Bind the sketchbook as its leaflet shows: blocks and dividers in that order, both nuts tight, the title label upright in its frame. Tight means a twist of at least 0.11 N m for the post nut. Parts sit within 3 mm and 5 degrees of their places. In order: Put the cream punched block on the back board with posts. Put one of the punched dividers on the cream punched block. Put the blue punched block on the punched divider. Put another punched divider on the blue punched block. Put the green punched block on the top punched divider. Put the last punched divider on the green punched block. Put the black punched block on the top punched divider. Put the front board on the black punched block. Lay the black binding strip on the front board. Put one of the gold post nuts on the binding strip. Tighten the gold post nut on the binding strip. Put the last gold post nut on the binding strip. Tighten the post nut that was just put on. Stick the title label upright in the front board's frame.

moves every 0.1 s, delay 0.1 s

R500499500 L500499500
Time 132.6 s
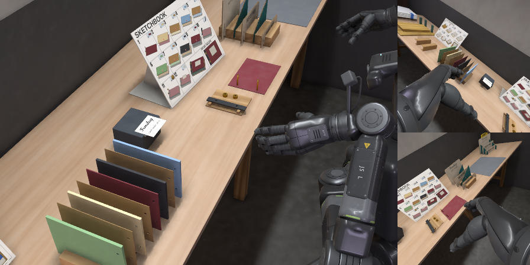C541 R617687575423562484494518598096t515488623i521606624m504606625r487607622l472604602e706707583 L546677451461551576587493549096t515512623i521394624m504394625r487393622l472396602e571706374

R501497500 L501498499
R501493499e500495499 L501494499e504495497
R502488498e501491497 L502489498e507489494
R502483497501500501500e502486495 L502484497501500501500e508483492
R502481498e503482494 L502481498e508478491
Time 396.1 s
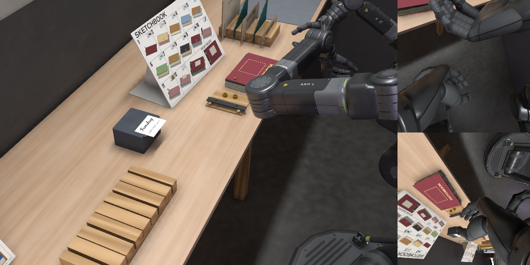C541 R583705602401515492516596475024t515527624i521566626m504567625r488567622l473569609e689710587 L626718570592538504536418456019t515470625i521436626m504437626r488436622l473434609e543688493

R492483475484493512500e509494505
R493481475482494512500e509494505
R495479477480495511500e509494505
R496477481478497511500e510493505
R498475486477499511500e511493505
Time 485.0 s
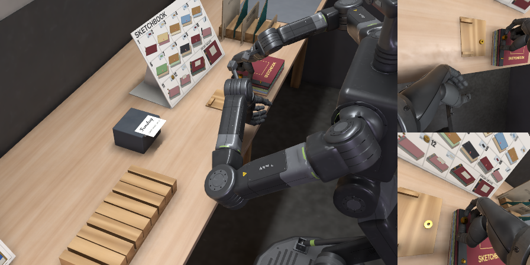C541 R537748602500600500431500572011t517528606i519565608m507544565r490542558l478541552e628687611 L552735543583538542551418474019t515470625i521436626m504437626r488436622l473434609e517722442

R500497499m500500506r500500504l500500503
R500493499i500499500r500500502l500500502
R500490499500490500500r500500502
R500490499500471500500e519489501
R500492499500458500500r500499501l501500501e523485501
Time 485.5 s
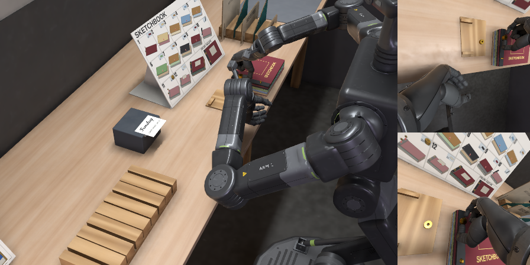C541 R537746602500600499427500568012t518528606i518566608m506544574r490541564l478539558e630686611 L552735543583538542551418474019t515470625i521436626m504437626r488436622l473434609e517722442

R500494499500456501500r500499501e520485501
R500497499499460501500e511492500
R500499499499462500500
R499498499500462500500r500500501
R499499499500462501500
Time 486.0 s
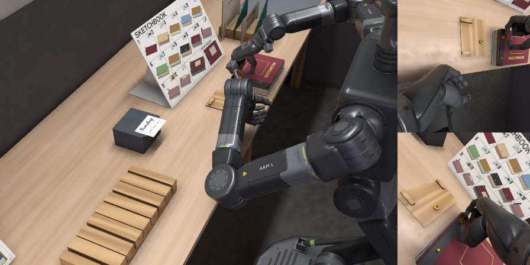C541 R537744602501600499400501503012t518528606i518566608m506544574r490540565l479539559e637681612 L553735543583538542551418474019t515470625i521436626m504437626r488436622l473434609e517722442

R499498499500462501500
R500499498500460501500e481505500
R499499497500454500500
R499498498500449500500
R499499497500444500500e452507494
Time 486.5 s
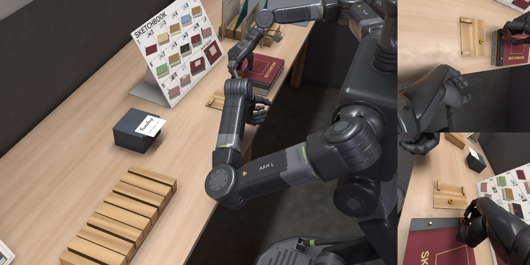C541 R537744602501600500422501437012t518528606i518566608m506544574r490540566l479539559e628683612 L553735543583538542551418474019t515470625i521436626m504437626r488436622l473434609e517722442

R500499497500442500500
R500498498500443500500
R501498498500449499500
R502498498501466499500e466497490
R502499499501483499500
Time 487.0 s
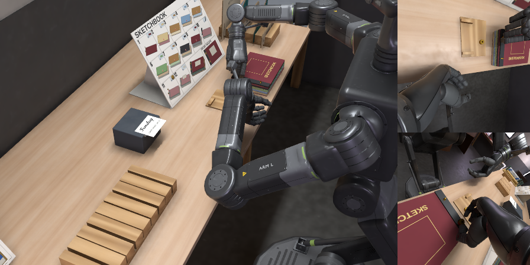C541 R536744601500600499509499400012t518528606i518566608m506544574r490540566l479539559e603686607 L552735543583538542551418474019t515470625i521436626m504437626r488436622l473434609e517722441

hold
R501499499501498500500
hold
hold
hold
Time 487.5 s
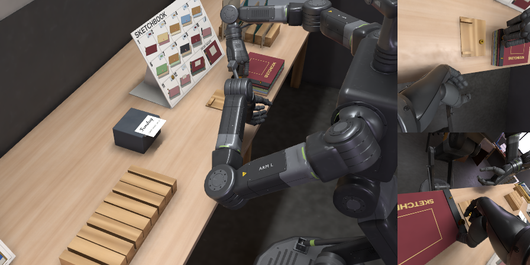C541 R537744601500600500524500403012t518528606i518566608m506544574r490540566l479539559e599685605 L553735543583538542551418474019t515470625i521436626m504437626r488436622l473434609e517722442

hold
R501502499
R501506499
R500508499t500503499i500497499r500500499
R500507499t500501500i500499500r500499500
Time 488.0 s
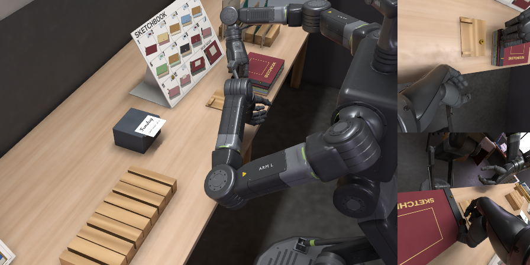C541 R537746601500600500524500403012t518528606i518566608m506544574r490540566l479539559e599686605 L552735543583538542551418474019t515470625i521436626m504437626r488436622l473434609e517722442

R500504499t500503499i500497499r500500499
Rt500501501i500499501r500500501
Rt500504501i500496501
Ri500496501
Rt500504500i501495500
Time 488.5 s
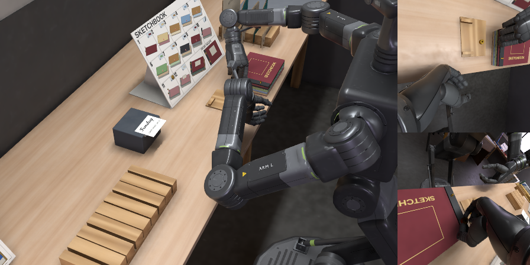C541 R536748601500600500524500403007t518531606i518563608m507544574r490540566l479539559e598687605 L552735543583538542551418474019t515470625i521436626m504437626r488436622l473434609e517722442

Rt500499500i500499500r500500499
Rt501502498i501497498
Rt501506496i501494496m500500497r500500497l500500497
Rt501509495i502491495r500500497
R501498499500504500500m500500497r500500497
R501498499500523500500t500508497i501492497m500500497r500500497l501500498
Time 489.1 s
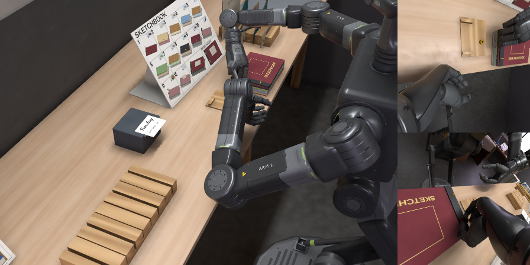C541 R536748602500600500524500403003t518534605i519558607m507544572r490540564l479539557e598687605 L552735543583538542551418474019t515470625i521436626m504437626r488436622l473434609e517722442

R501497499501543500500m500500497r500500497l501501498
R501497500501554501500t501507498i501494498m500500497r500500497l500501498e550496516
R500498500500556501500t502508497i502493497m500500497r500500497l500500498
R500498499500555501500i501492496m500500497l500500498
R501498499500554501500t502509496m500500497r500501497l500501498
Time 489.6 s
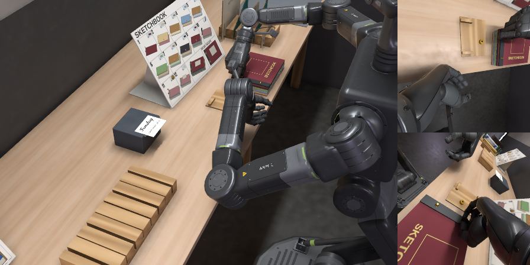C541 R536748602501600500446501416001t517535606i520557608m507544567r490540559l479540554e617686610 L553735543583538542551418474019t515470625i521436626m504437626r488436622l473434609e517722442

R501499499500549501500e536488503
R501499499500544501500m500501498l500501499
R500499499500537501500m500501498r499501499l500501499
R500499499500532501500
R501499499500529500500
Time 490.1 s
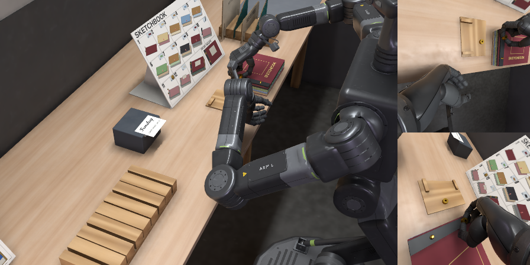C541 R536748602501600500402501479003t517533607i518558608m507545563r490541557l478542551e634681612 L552735543583538542551418474019t515470625i521436626m504437626r488436622l473434609e517722442

R501499499500526500500i502490495r500502499
R501499499500525500500
R501499499500525500500
R501499499500528500500
R501499499500531500500
